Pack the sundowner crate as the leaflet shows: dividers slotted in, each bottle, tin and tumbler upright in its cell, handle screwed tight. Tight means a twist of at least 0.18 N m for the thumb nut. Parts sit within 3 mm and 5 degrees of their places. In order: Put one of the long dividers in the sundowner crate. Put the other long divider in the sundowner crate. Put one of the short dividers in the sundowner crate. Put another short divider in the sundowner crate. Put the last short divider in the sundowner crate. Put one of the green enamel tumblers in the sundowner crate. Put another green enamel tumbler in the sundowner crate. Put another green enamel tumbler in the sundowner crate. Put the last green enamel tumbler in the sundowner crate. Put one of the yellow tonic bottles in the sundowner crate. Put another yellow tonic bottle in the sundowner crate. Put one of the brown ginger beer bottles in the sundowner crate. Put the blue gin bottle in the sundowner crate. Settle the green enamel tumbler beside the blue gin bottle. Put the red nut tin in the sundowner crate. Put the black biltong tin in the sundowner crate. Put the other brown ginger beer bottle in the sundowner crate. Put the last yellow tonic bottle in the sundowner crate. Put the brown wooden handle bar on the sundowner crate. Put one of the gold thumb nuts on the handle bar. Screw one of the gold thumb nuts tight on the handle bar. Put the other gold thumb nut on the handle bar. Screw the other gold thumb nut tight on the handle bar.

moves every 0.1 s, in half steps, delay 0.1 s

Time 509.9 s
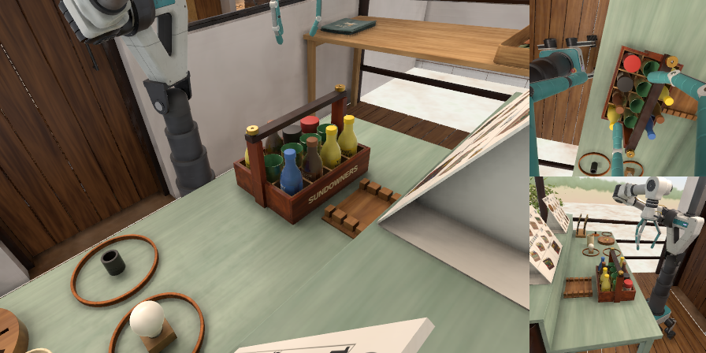C537 R512550470501600499546499411100t500443700i549528700m451528700e458495399

Rt500484500i515509500m485509500
Rt500483500i515509500m485509500
Rt500483500i514508500m485508500
Rt500483499i514508499m485508499
Rt500488499i511506499m490506499
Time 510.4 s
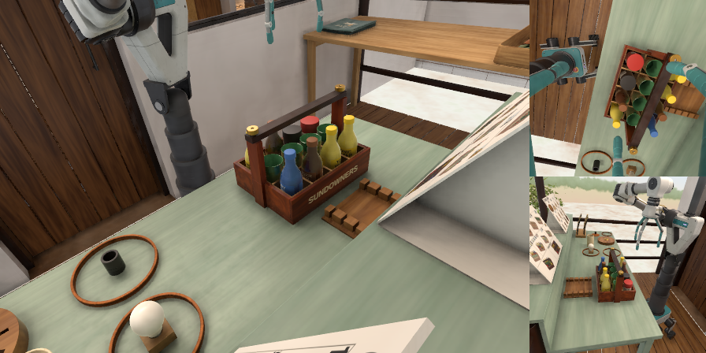C537 R510548470500600500546500411156t500415700i573542700m427542700e458494399

Rt500494500i506503500
hold
hold
hold
hold
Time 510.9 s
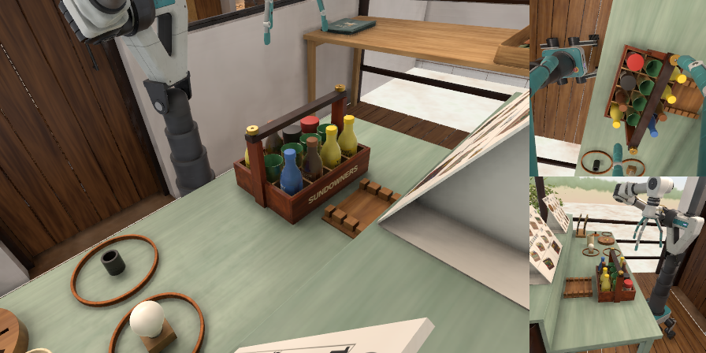C537 R510549470500600500546500411175t500403700i584548699m417548699e458494399

hold
hold
hold
hold
